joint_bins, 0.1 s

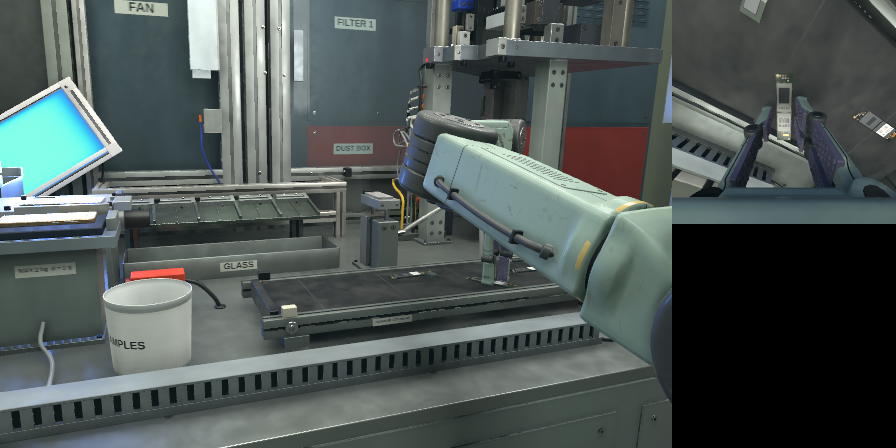R joints 36 104 98 62 74 90 -83, 483 -595 846, 0 0 -100, -23 -97 0, 28. Torso joints 580. Camera 342 363 1124, 43 -88 -20, -90 -44 1

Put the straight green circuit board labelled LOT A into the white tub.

129 127 128 127 128 128 128 59 128
